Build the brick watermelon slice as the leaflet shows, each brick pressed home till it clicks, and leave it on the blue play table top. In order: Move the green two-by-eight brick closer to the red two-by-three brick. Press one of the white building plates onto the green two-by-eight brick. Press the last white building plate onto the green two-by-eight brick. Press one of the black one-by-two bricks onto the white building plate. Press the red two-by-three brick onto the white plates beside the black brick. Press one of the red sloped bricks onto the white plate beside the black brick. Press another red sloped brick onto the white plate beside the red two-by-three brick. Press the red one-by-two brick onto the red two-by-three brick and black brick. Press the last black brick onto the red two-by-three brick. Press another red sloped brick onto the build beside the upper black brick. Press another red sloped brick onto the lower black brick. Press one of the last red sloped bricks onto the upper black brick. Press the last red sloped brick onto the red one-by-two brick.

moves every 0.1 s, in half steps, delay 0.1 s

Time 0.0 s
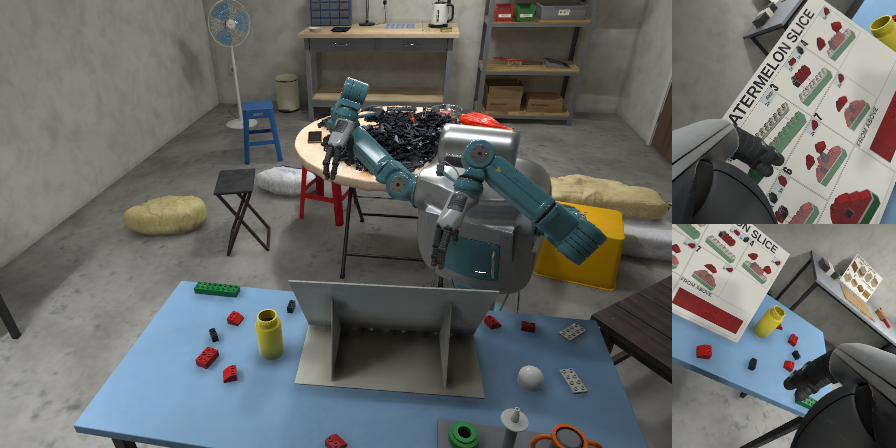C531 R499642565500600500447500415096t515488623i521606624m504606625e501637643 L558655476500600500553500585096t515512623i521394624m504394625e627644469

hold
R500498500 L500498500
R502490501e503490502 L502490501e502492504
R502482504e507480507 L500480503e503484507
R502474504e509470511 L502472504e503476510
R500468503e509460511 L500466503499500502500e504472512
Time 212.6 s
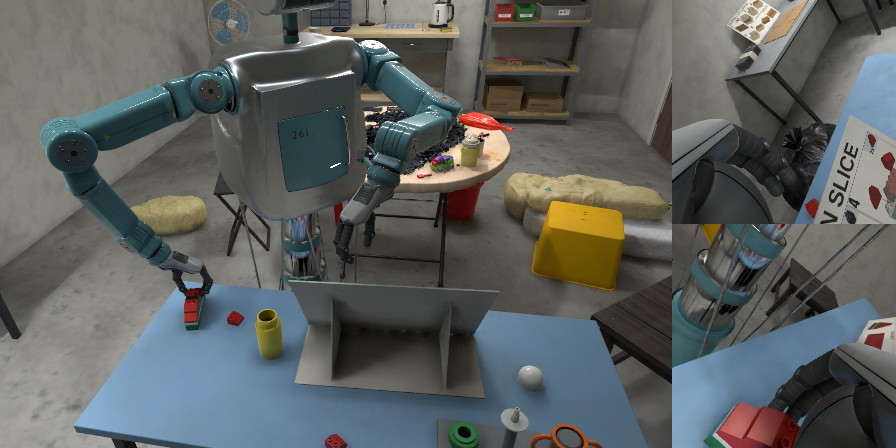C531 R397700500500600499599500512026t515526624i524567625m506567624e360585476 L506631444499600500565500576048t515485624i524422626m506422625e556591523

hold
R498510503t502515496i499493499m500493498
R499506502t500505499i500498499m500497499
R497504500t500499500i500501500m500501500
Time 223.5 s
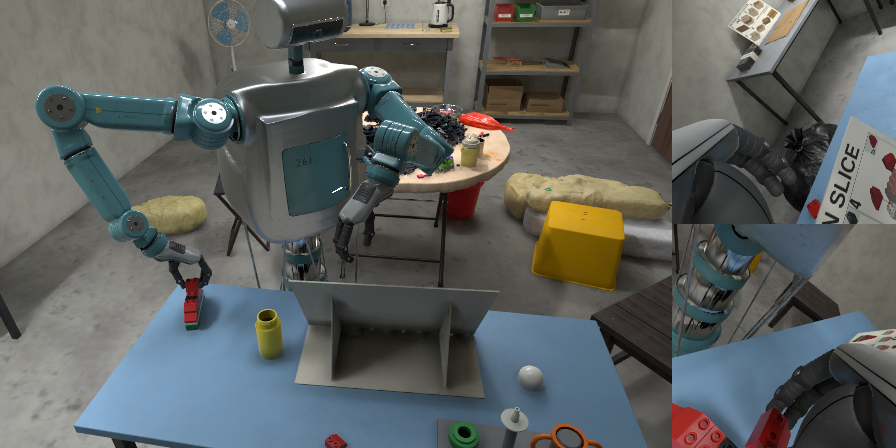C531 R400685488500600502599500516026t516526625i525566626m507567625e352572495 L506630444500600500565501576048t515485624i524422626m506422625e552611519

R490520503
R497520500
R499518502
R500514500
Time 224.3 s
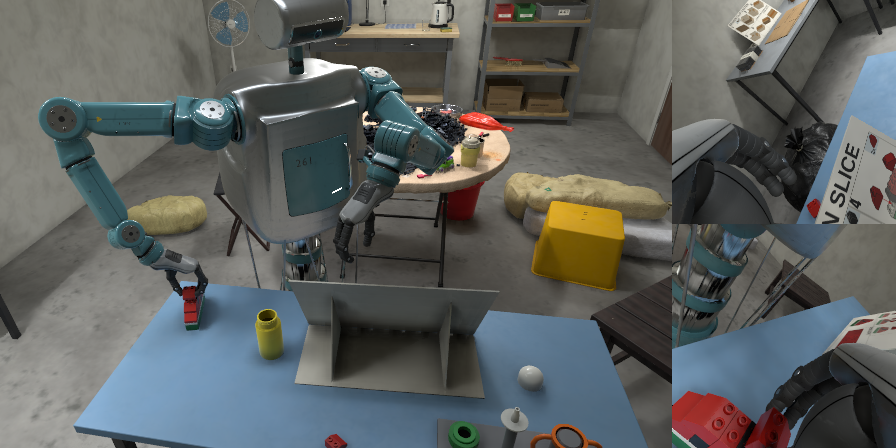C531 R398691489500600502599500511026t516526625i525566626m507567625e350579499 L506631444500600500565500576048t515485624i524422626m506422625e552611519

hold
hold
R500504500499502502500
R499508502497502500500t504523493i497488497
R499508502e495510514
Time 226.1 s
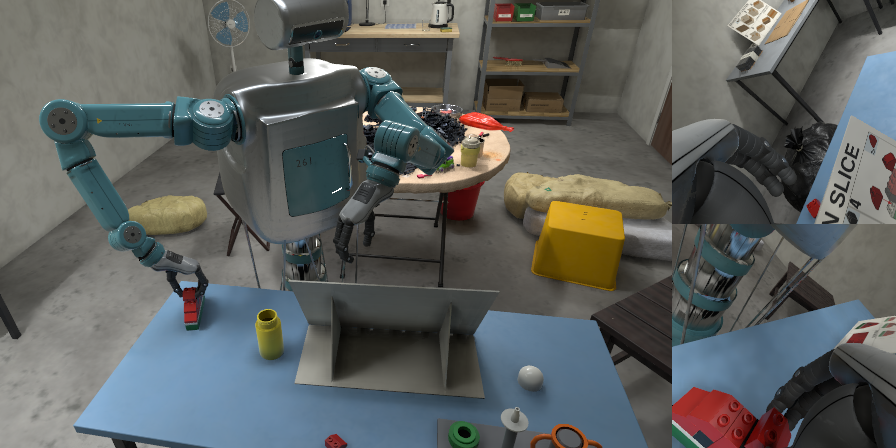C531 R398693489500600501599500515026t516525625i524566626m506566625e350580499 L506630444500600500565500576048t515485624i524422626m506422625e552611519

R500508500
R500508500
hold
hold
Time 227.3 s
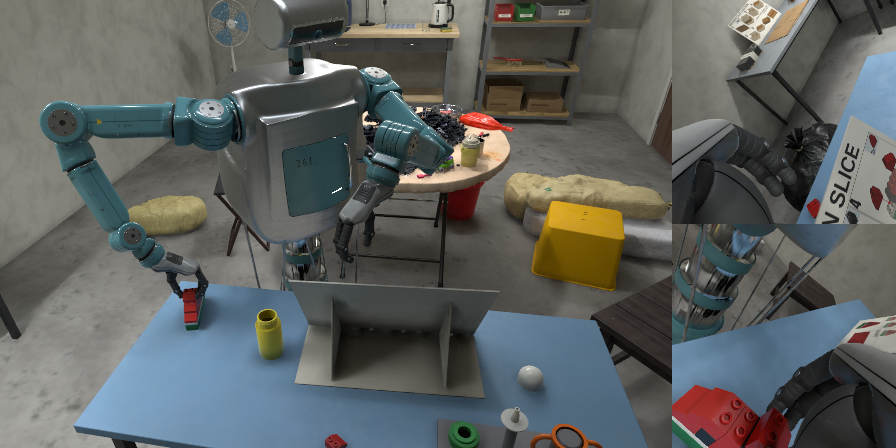C531 R397694489500600501599500514026t516525625i524566626m506566625e350581500 L506631444500600500565500576048t515485624i524422626m506422625e552611519

R500502500
hold
hold
R500498500
R498494499
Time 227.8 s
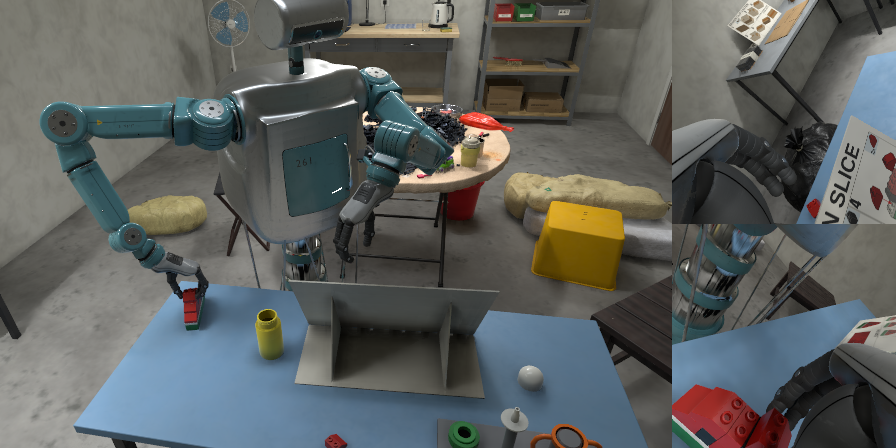C531 R397694489500600501599500514026t515525625i524566625m506566625e350582499 L506631444500600500565500576048t515485624i524422626m506422625e552611519

R501494498500504500500
R502498501500506500500
R500504503500504500500
R502506501
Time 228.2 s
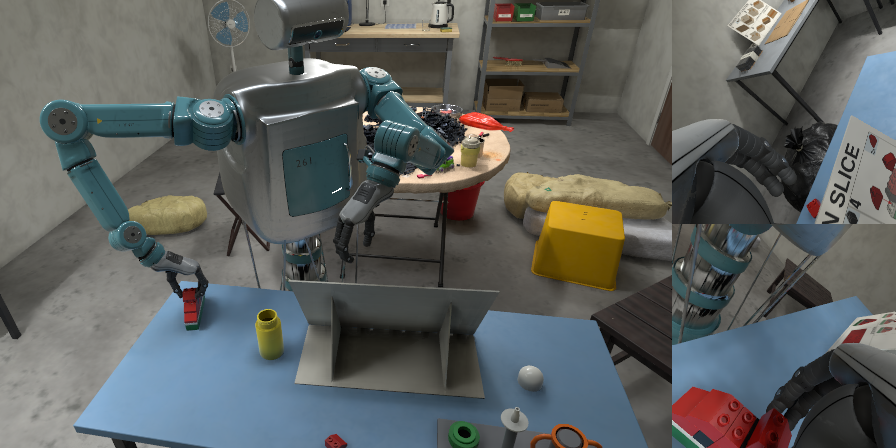C531 R398693489500600501599500511026t515525625i524566625m506566625e349581500 L506630444500600500565500576048t515485624i524422626m506422625e552611519

R503506500
R500506500
hold
hold
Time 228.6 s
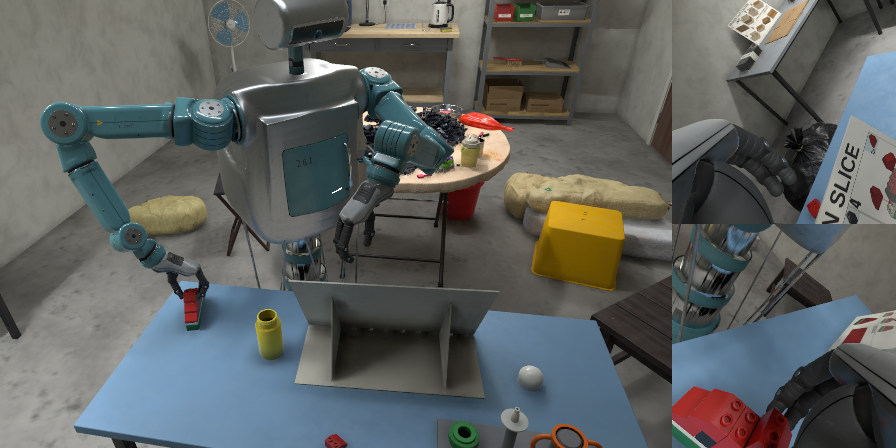C531 R398694489500600501599500511026t515525625i524566625m506566625e349582500 L506630444500600500565501576048t515485624i524422626m506422625e552611519

R500506500
R498508499
R498512499
R498514499
R497514500
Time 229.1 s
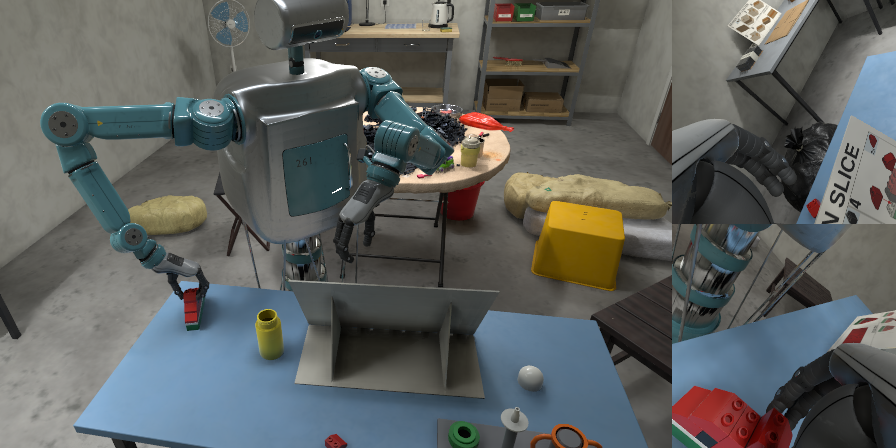C531 R398695489500600501599500511026t515525625i524566625m506566625e349583500 L506630444500600500565501576048t515485624i524422626m506422625e552611519

R497514500
R497514500
hold
R497514500
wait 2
R496512499t501512498i499495499m500495499
R496508499t500501500i500500501m500500501
R496506499t500499500i500501500m500501500
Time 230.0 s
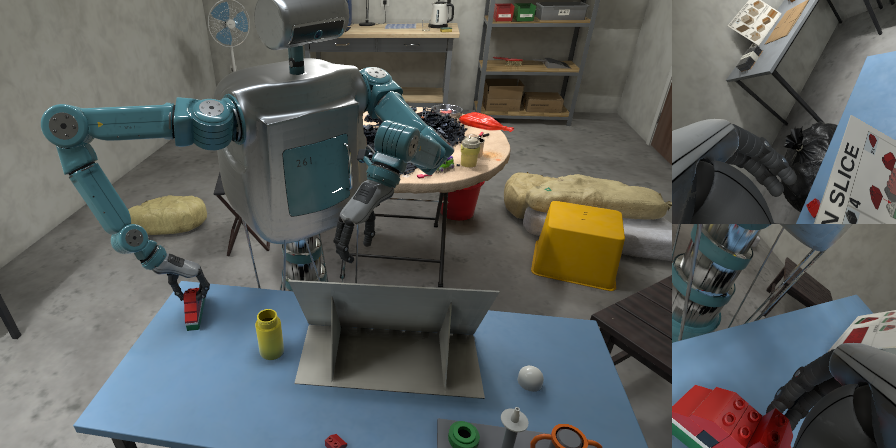C531 R398695490500600501599500511026t514524624i523565625m506566625e349583500 L506631444500600500565501576048t515485624i524422626m506422625e552611519

R497504500t500498500i500501500m500501500
R498500499t500498500i500502499m500502499
Rt500498500i500503500m500503500
Rt501493500i500510500m500509500
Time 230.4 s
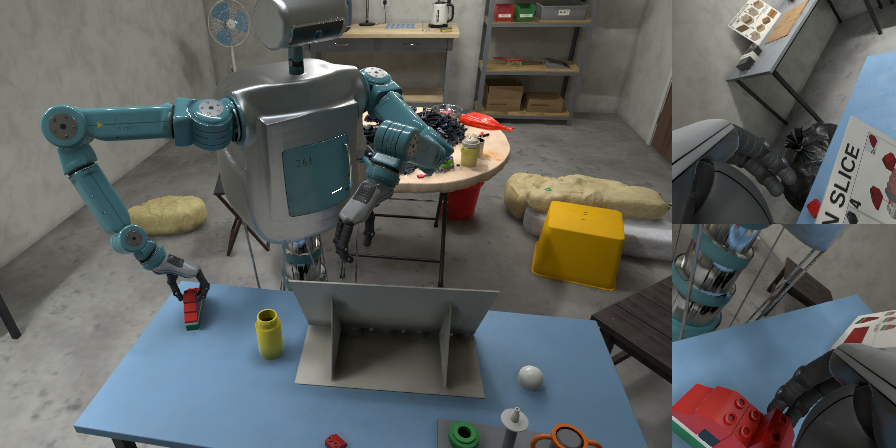C531 R398695489500600501599500511031t514521625i524568625m506568625e349583500 L506630444500600500565500576048t515485624i524422626m506422625e552611519

Rm500509500
Ri500507500m500507500
hold
R500498500
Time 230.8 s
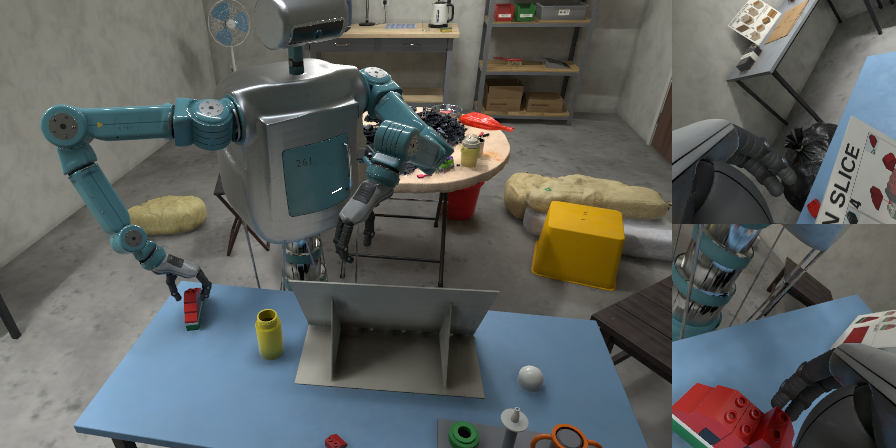C531 R398695489500600501599500511047t515515625i524578625m506578625e349583500 L506630444500600500565500576048t515485624i524422626m506422625e552611519

R499484502
R501466498
R507448480500504500500
R514440453500508500500t500501500e509452494
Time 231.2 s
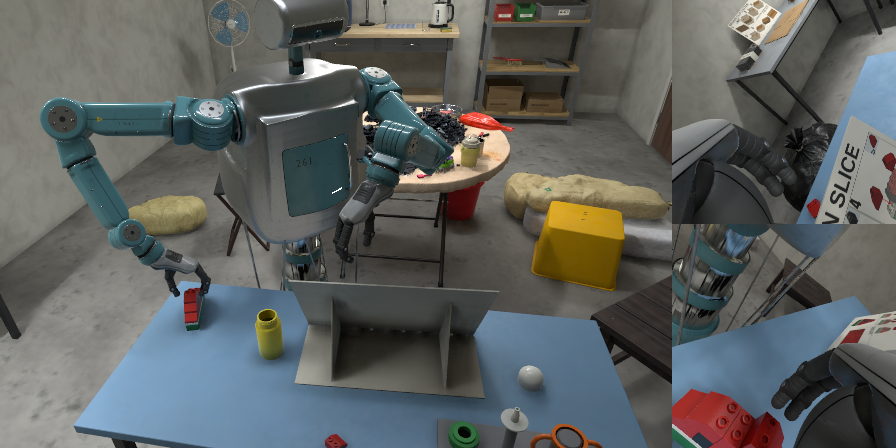C531 R398689488500600501600500510048t515515625i524578625m506578625e350577502 L506630444500600500565500576048t515485624i524422626m506422625e552611519

R521460419500512500500e510480473
R525486393501514498500e507514459
R530498379500516500500e509532450
R534500377500518500500e513532443
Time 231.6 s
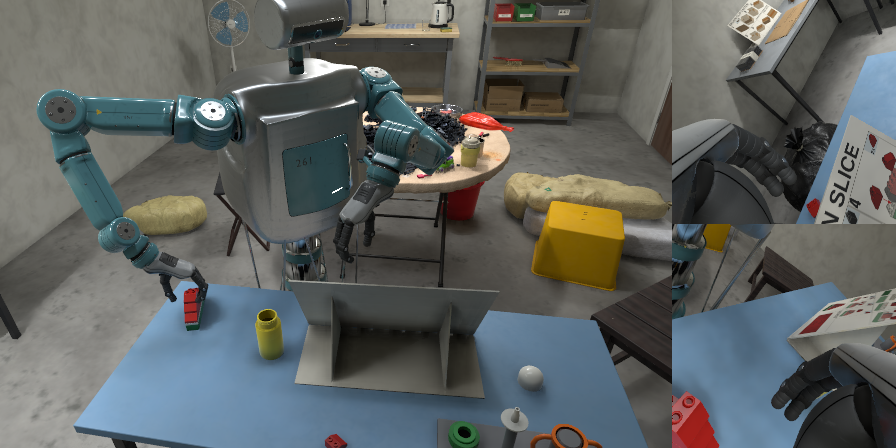C531 R403683467500600502600500500047t515516625i524578625m506578625e352578494 L506631444500600500565500576048t515485624i524422626m506422625e552611519

R534500377498520499500e520530438
R535500378498520499500
R537500379499520502500
R539502380499522502500
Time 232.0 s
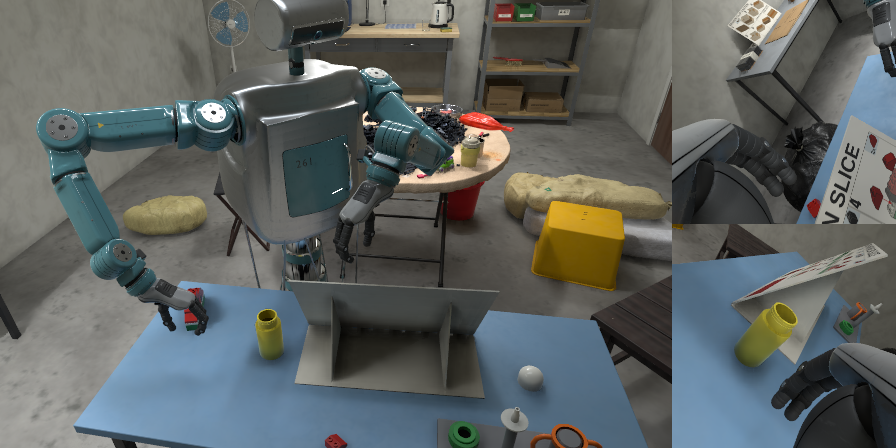C531 R410683444500600502599500487047t515516625i524578625m506578625e355583484 L506630444500600500565500576048t515485624i524422626m506422625e552611519

R542502382497522500500
R545502385497522500500
R550502388497524500500
R558500391497524500500
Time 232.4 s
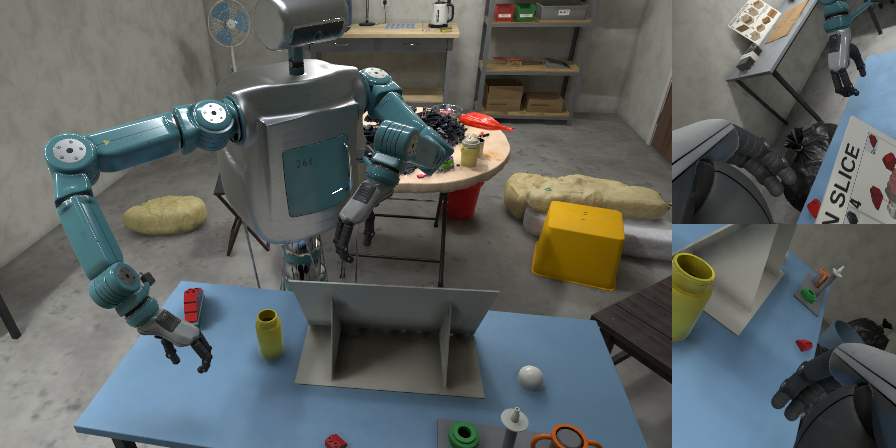C531 R419684418500600501596500471047t515516625i524578625m506578625e362592471 L506630444500600500565500576048t515485624i524422626m506422625e552611519

R568500401497522500500
R578500411497522500500e565538446
R595504425497522500500e573528446
R608510442497522500500e578526450
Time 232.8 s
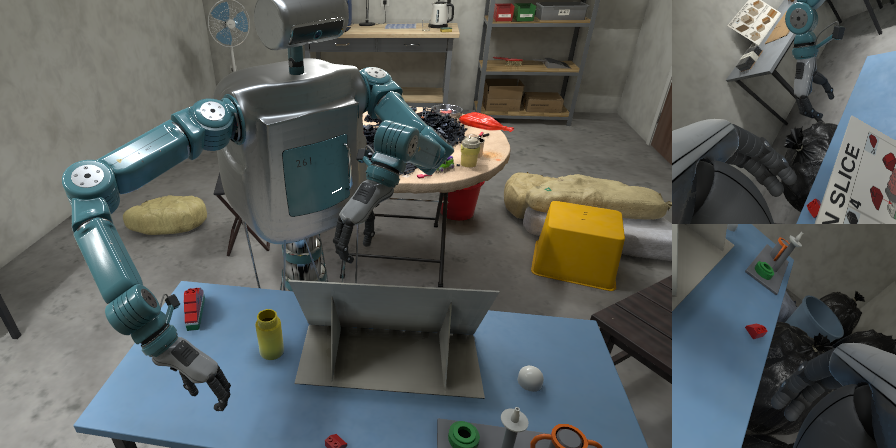C531 R435684398501600501589500455047t515516625i524578625m506578625e374602460 L506630444500600500565500576048t515485624i524422626m506422625e552611519

R617516463499520502500
R623518479499520502500
R624520495497520500500
R625524503497518500500
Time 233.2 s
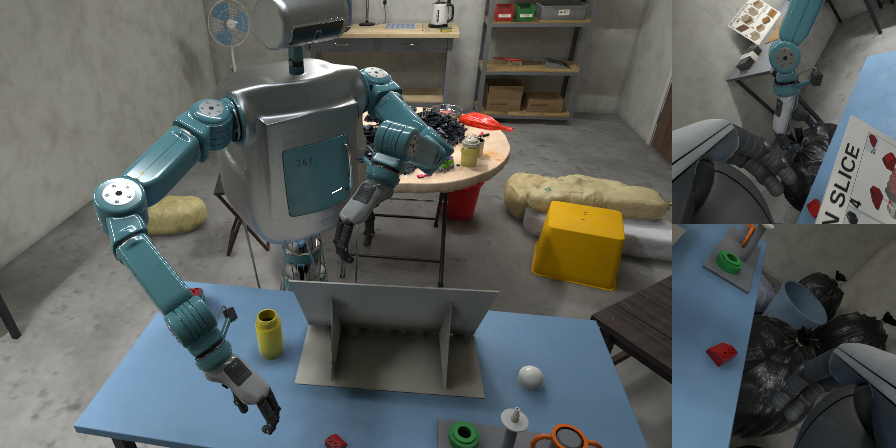C531 R460687391500600502581501442047t515516625i524578625m506578625e392608450 L506631444500600500565500576048t515485624i524422626m506422625e552611519

R622528508497516500500
R618530510497514500500
R603530510497512500500
R584530506499510502500
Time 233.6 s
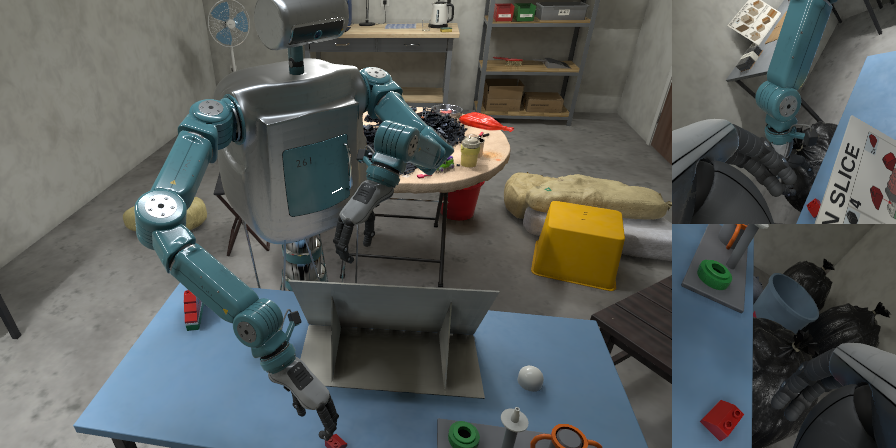C531 R486693392500600501574500433047t515516625i524578625m506578625e411613445 L506631444500600500565500576048t515485624i524422626m506422625e552611519

R551528504
R523522502
R504514501
Re504496501
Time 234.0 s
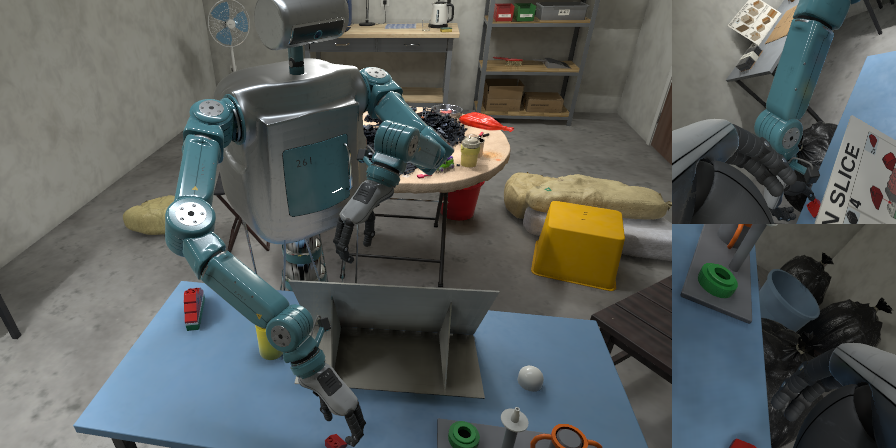C531 R495698393500600501572501430047t515516625i524578625m506578625e424617446 L506630444500600500565500576048t515485624i524422626m506422625e552611519

hold
hold
R496510499
R490522497500502500500
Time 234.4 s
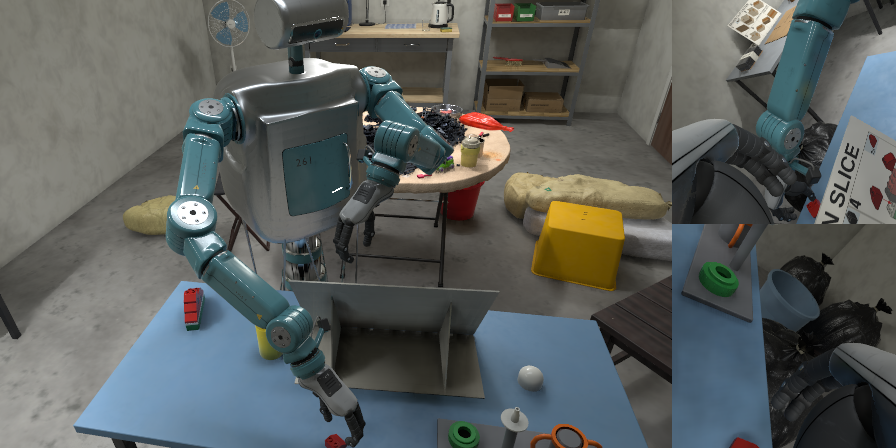C531 R495698393500600500572500430047t515516625i524578625m506578625e425617446 L506631444500600500565500576048t515485624i524422626m506422625e552611519

R486536500
R486544502
R490542500498502499500
R497536498
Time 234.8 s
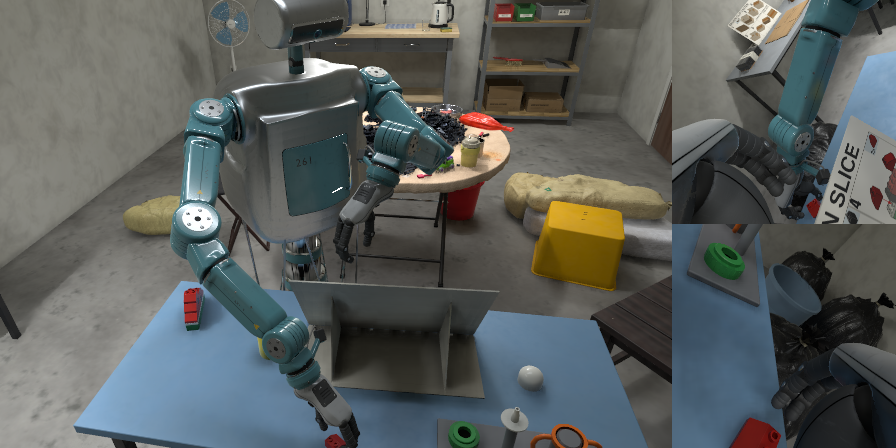C531 R492706393500600500571500430047t515516625i524578625m506578625e426621448 L506631444500600500565500576048t515485624i524422626m506422625e552611519

R500524497
R501512498
hold
R500502500
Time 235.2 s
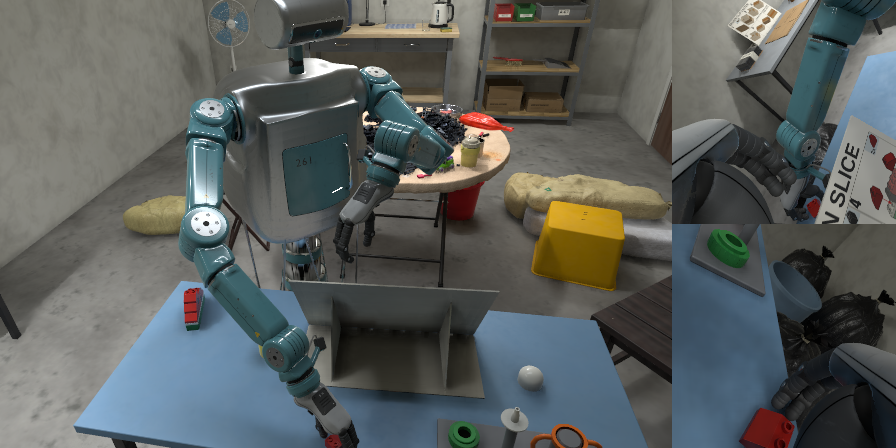C531 R492711393500600500571500429047t515516625i524578625m506578625e429624449 L506631444500600500565500576048t515485624i524422626m506422625e552611519

Rt500503500i500497500m500498501
Rt500509500i500491500m500492501
Rt500512500i500488500m500488500
Rt500512500i500488500m500487500
Rt500502500i500499500m500498500
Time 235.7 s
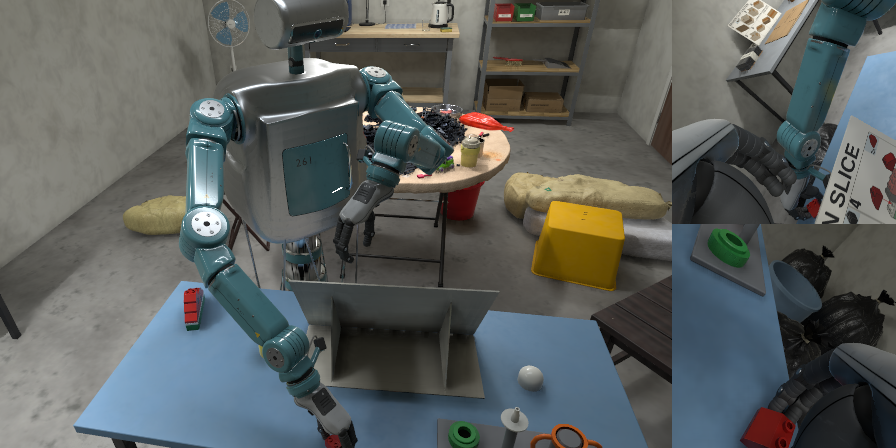C531 R492711393500600500570500429029t515524625i524568626m506569626e429624450 L506631444500600500565500576048t515485624i524422626m506422625e552611519

Rt501507498i499497499m500498498
Rt501516495i499494498m500495497
Rt502521493i499490497m499491496
Rt501519494
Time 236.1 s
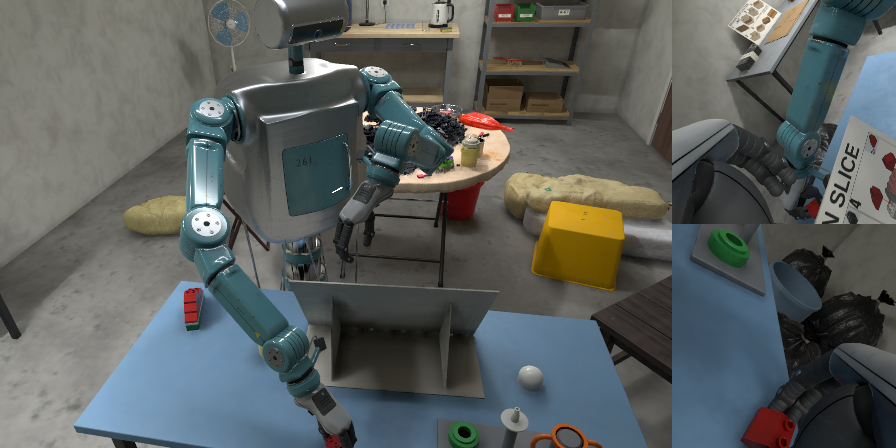C531 R492711393500600500570500429027t515526624i524568626m507568625e429624450 L506631444500600500565500576048t515485624i524422626m506422625e552611519

Rt502520494i499488496m499489496
Ri499488497
hold
hold
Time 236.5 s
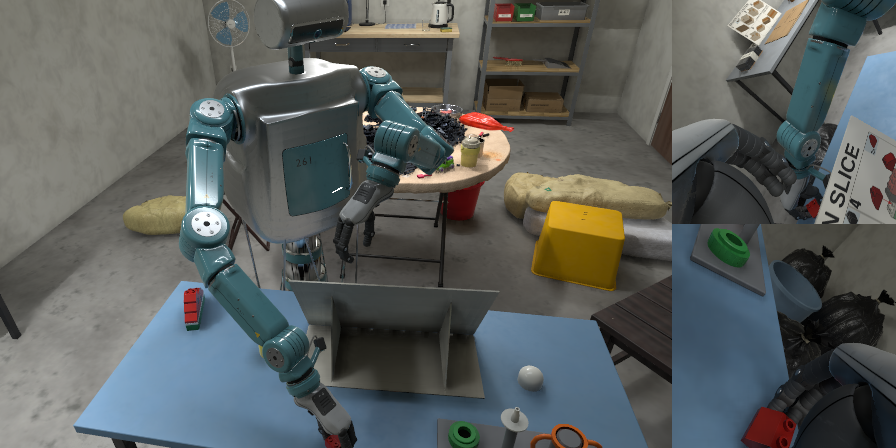C531 R492711393500600500570500429026t515526624i524567625m506568625e429624450 L506631444500600500565500576048t515485624i524422626m506422625e552611519

R494484501
R484466501500498500500
R452448498500494500500
R418438498500490500500e400446483
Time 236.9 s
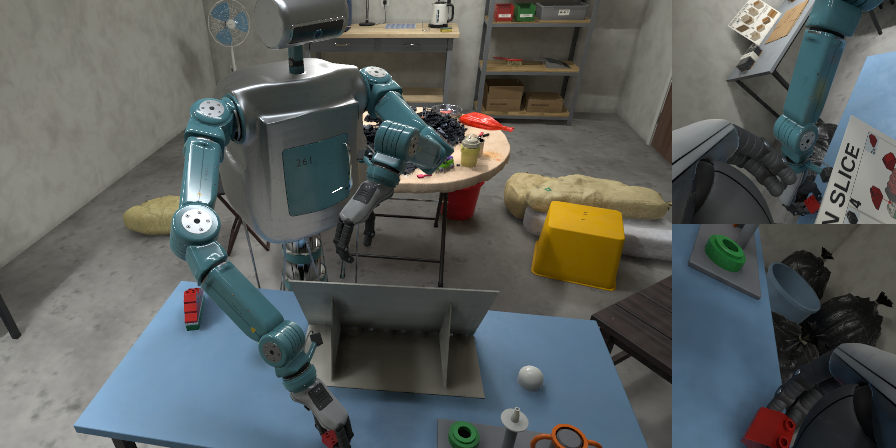C531 R490706393500600500571500430026t515526624i524567625m506568625e425622448 L506631444500600500565501576048t515485624i524422626m506422625e552611519

R396434497502486501500
R390434500502484501500
R388438502503484500500
R387440503501482498500
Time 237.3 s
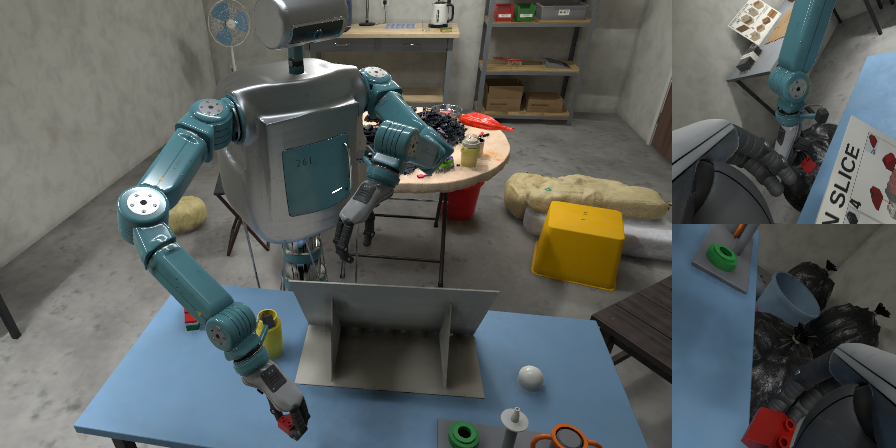C531 R468692392500600499578500437026t515526624i524567625m506567625e403611447 L506631444500600500565501576048t515485624i524422626m506422625e552611519

R384442508501480498500
R382446517502478501500
R385454534502478501500
R389466549503478500500
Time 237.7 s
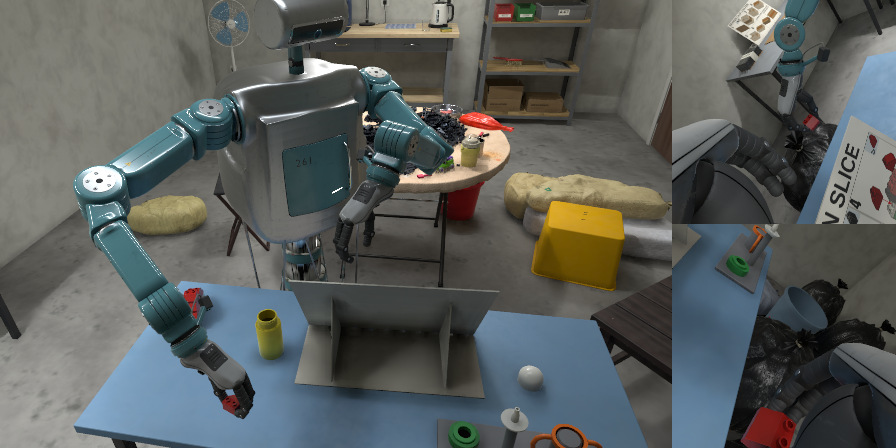C531 R443680395500600499586500449026t515526624i524567625m506567625e382603454 L506631444500600500565501576048t515485624i524422626m506422625e552611519

R398480567501478498500
R410492586500476500500
R424498603500476500500
R438502615503478500500
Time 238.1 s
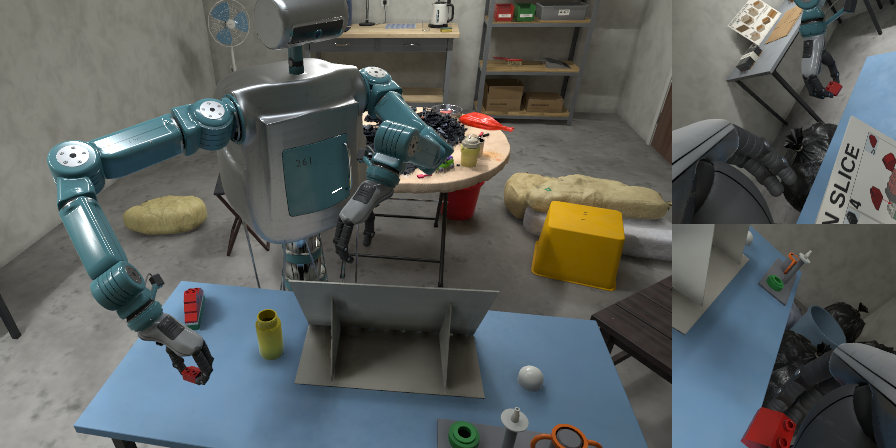C531 R422676411500600499593500464026t515526624i524567625m506567625e366595467 L506631444500600500565501576048t515485624i524422626m506422625e552611519

R450504619503478500500e455458566
R456502621503478500500
R461500624503478500500
R463498628502478501500
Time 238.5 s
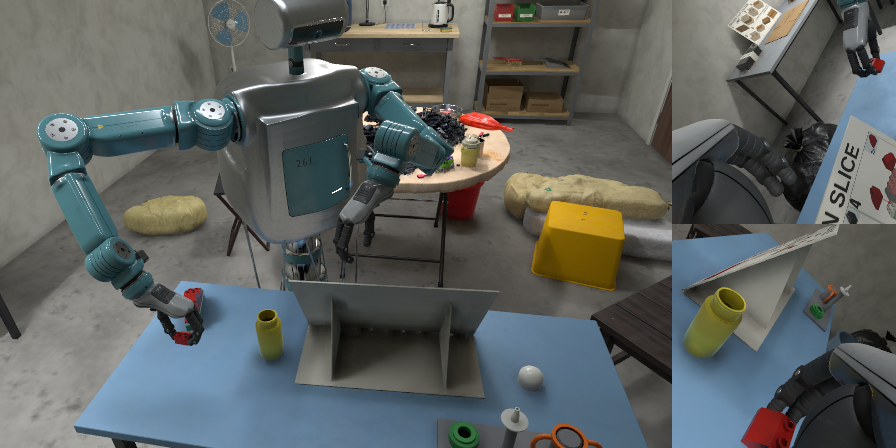C531 R412677436500600499598500480026t515526624i524567625m506567625e356585481 L506631444500600500565500576048t515485624i524422626m506422625e552611519

R467500626500478500500
R468502622501478498500
R469504620503480500500
R471504620503482500500
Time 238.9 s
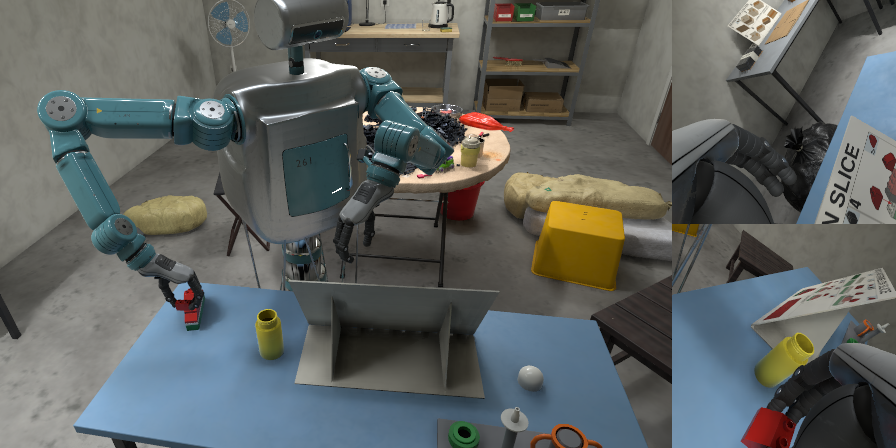C531 R404677463500600499600500496026t515526624i524567625m506567625e351577497 L506630444500600500565501576048t515485624i524422626m506422625e552611519

R472504622503482500500
R473506621502484501500
R477516601500488500500
R481526575501490498500
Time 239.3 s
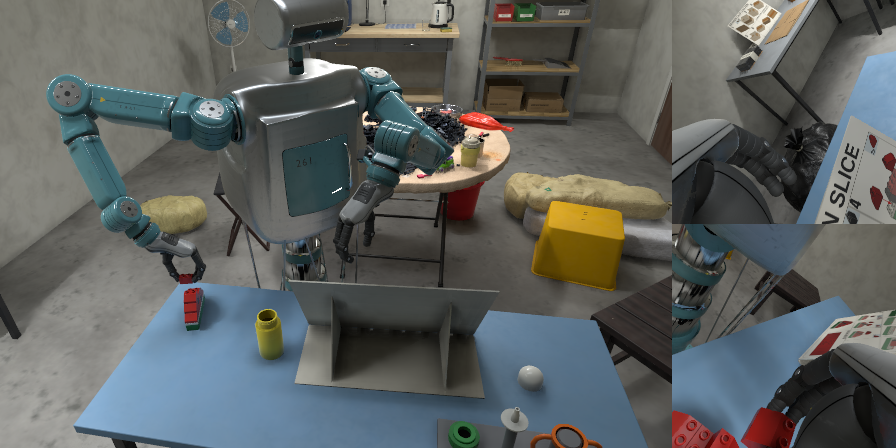C531 R399678489500600499600500508026t515526624i524567625m506567625e349572514 L506630444500600500565501576048t515485624i524422626m506422625e552611519

R488528538503494500500
R495524511
R499520502
R499518502i498488496m500490497
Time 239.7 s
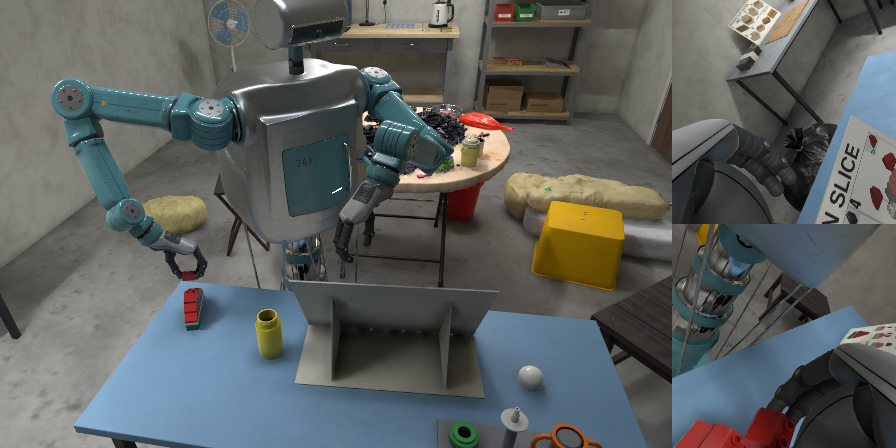C531 R397683496501600500599499511026t515526624i524567625m506568625e349575519 L506631444500600500565500576048t515485624i524422626m506422625e552611519

R500514500
R500510500
R500508500
hold
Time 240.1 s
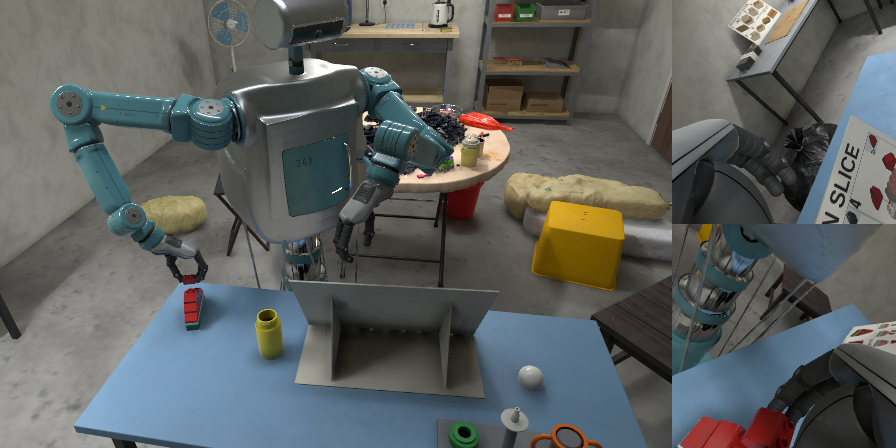C531 R397686497501600500599499511026t515526624i524567625m506567625e348577517 L506631444500600500565500576048t515485624i524422626m506422625e552611519

R498502499
hold
hold
hold
R502508501
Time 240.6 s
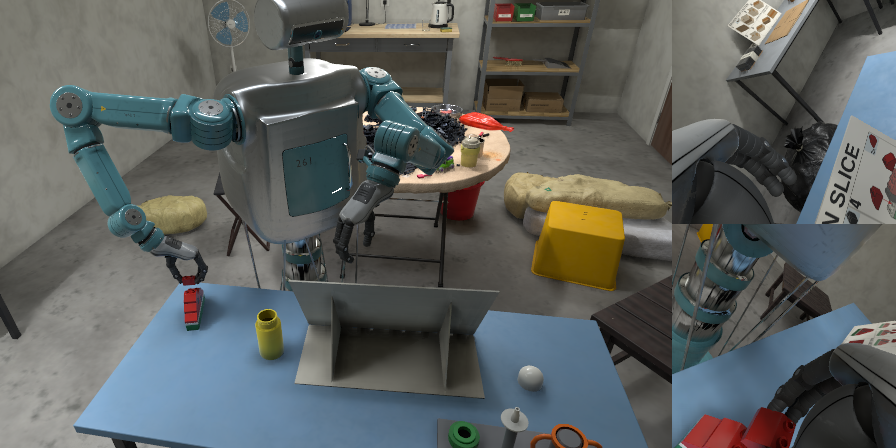C531 R396687496501600500599499511026t515526624i524567625m506567625e348578517 L506631444500600500565500576048t515485624i524422626m506422625e552611519

R499516502500498500500
R497522500
R498524499
R500522497
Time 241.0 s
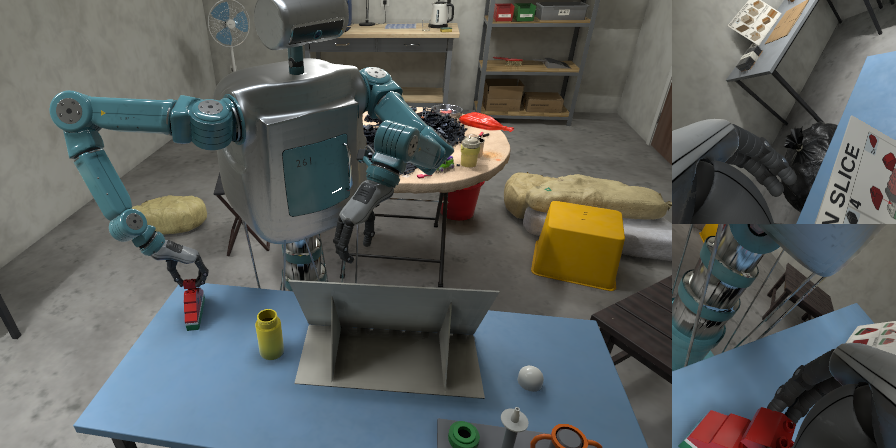C531 R396691496501600500599499512026t515526624i524567625m506567625e348582515 L506631444500600500565500576048t515485624i524422626m506422625e552611519

R501514496
R501510496e499504487
R501508498
R501506498
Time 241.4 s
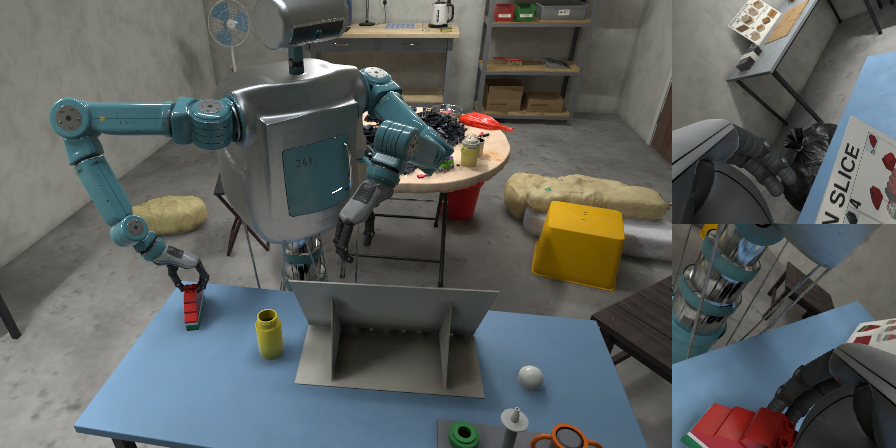C531 R396693496501600500599499512026t515526624i524567625m506567625e347584513 L506631444500600500565500576048t515485624i524422626m506422625e552611519

R500504500
hold
R498502499
hold
hold
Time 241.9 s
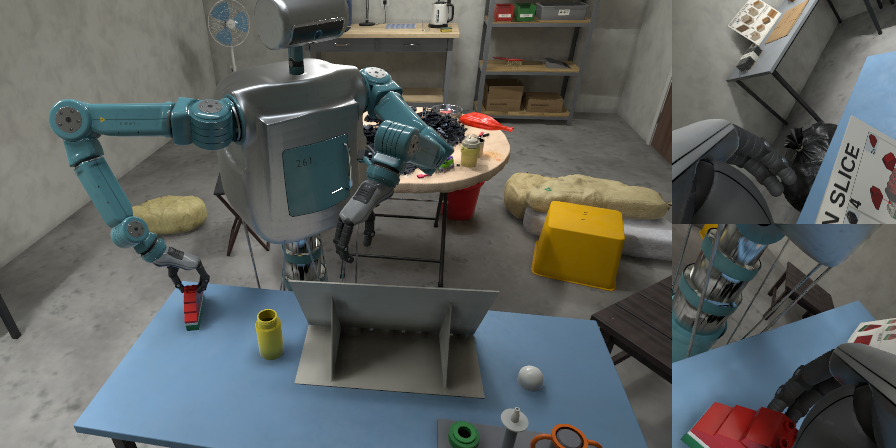C531 R397694496501600500599499512026t515526624i524567625m506567625e347584512 L506630444500600500565501576048t515485624i524422626m506422625e552611519

R498506499
R498510499
R498512499
R497514500
R497514500
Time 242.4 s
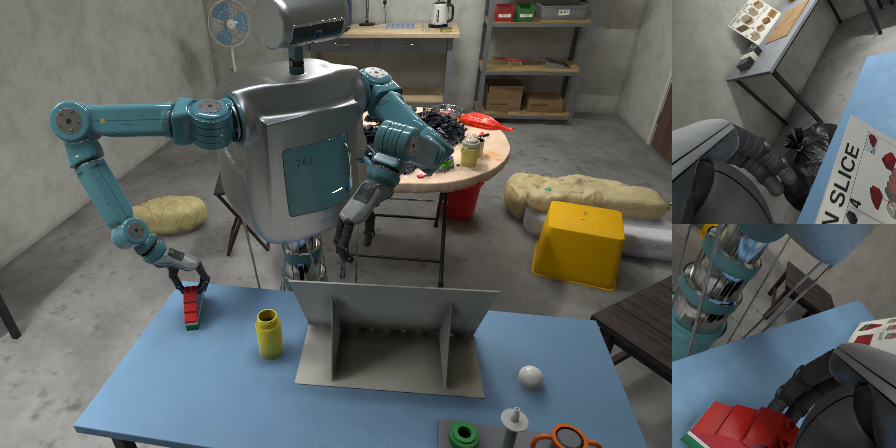C531 R397695496501600500599499512026t515526624i524567625m506567625e347585512 L506631444500600500565501576048t515485624i524422626m506422625e552611519

R497514500
hold
R497514500i498490498e500506486
Re500506486
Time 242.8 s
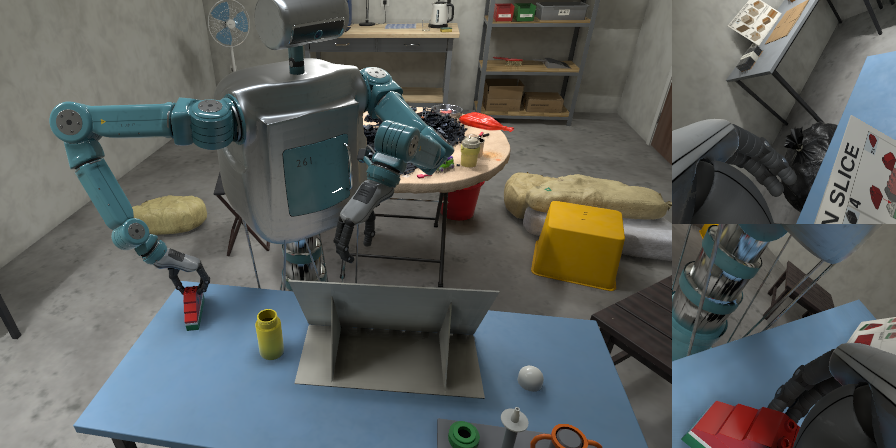C531 R397695496501600500599499512026t515526624i524566625m506567625e347586512 L506631444500600500565501576048t515485624i524422626m506422625e552611519

hold
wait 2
R498512499t501511498i500495499m500495499
R498510499t501500500i500499500m500499500
R498508499t500499500i500501500m500501500
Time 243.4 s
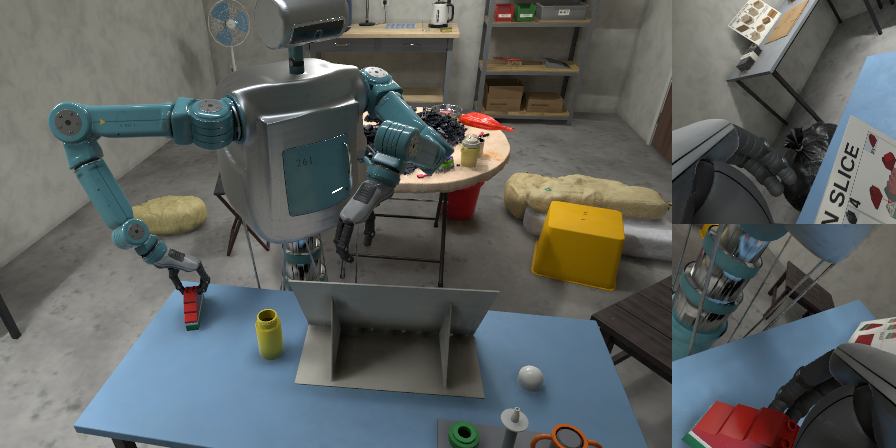C531 R397695496501600500599499512026t515525624i523566625m506567625e347585510 L506631444500600500565501576048t515485624i524422626m506422625e552611519

R497504500t500499500i500502500m500502500
Rt500499500i500502500m500502500
R498498499t500498500i500503500m500503500
R500488497t500491500i500509500m500509500
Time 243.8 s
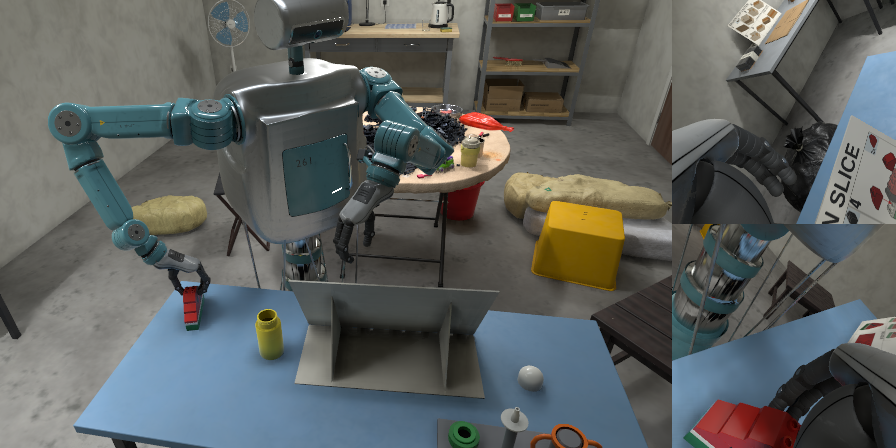C531 R396696496501600500599499512031t515523624i524569625m506569625e347585511 L506630444500600500565500576048t515485624i524422626m506422625e552611519

R498474499t500493500
R497450500
R490430500
R470426498
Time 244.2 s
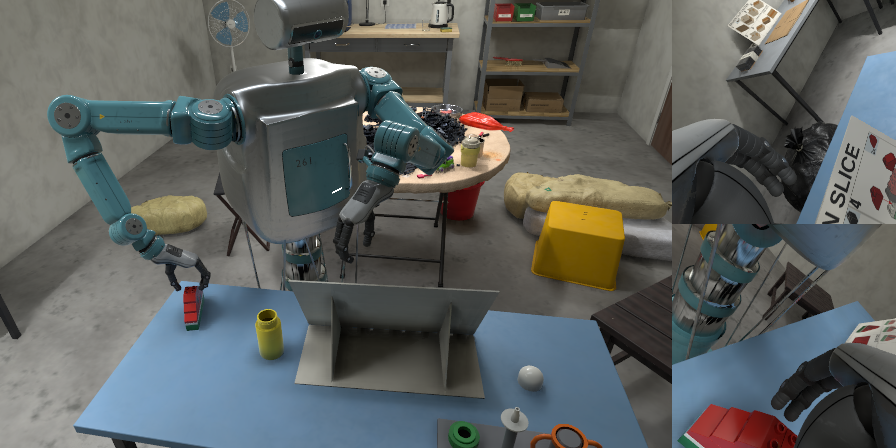C531 R396690495501600500599499512046t515516624i524577625m506578625e348580513 L506630444500600500565500576048t515485624i524422626m506422625e552611519

R451432497
R443442494
R446454493
R460470494
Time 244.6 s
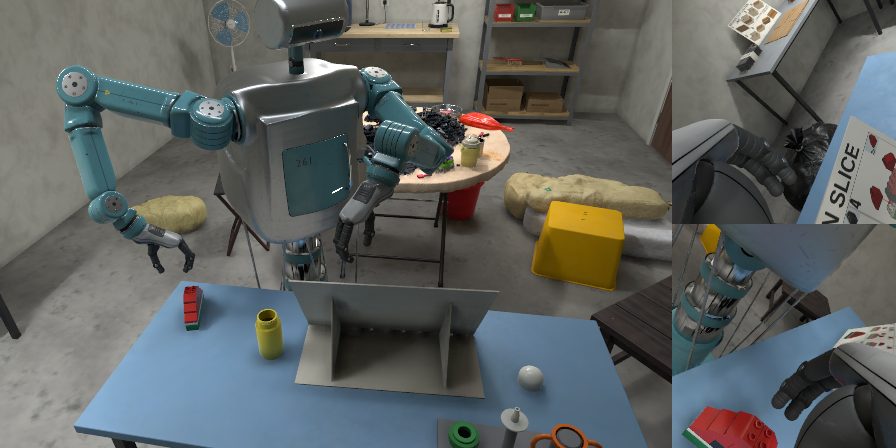C531 R387675495500600500599500512047t515516624i524578625m506578625e351569526 L506630444500600500565500576048t515485624i524422626m506422625e552611519

R476484495
hold
hold
R500500500
